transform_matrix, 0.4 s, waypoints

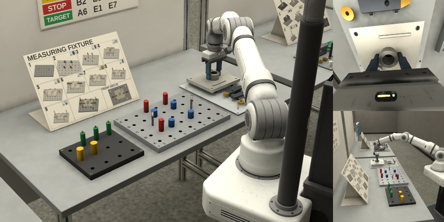R 543 -555 53, 0 1 -100, 26 97 1, 52. Camera -390 1185 949, 49 -72 -48, -83 -56 0
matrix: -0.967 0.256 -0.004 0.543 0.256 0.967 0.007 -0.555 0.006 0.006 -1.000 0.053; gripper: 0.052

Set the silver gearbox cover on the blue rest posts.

matrix: -0.967 0.256 -0.001 0.541 0.256 0.967 0.004 -0.498 0.003 0.004 -1.000 0.110; gripper: 0.042
